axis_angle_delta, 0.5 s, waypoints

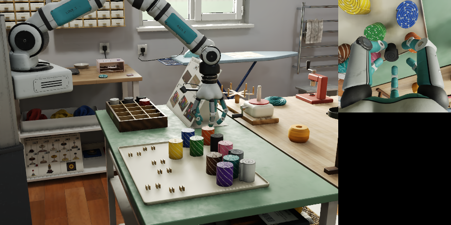R 607 -329 926, 0 1 -100, 98 -18 0, 63, tips 0 -40 146, 37 -12 147, 23 32 146, -23 32 146, -38 -12 146. Base. Camera -382 -1441 1396, 56 78 -28, 81 -59 -1

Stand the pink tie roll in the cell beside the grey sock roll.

position: -1.7 -11.6 -2.1; rotation: -0.04 -0.01 -1.00 11.4; gripper: 6.3; thumb: 0.0 0.0 0.0; index: 0.0 0.0 0.0; middle: 0.0 0.0 0.0; ring: 0.0 0.0 0.0; little: 0.0 0.0 0.0
base: 0.0 0.0 0.0
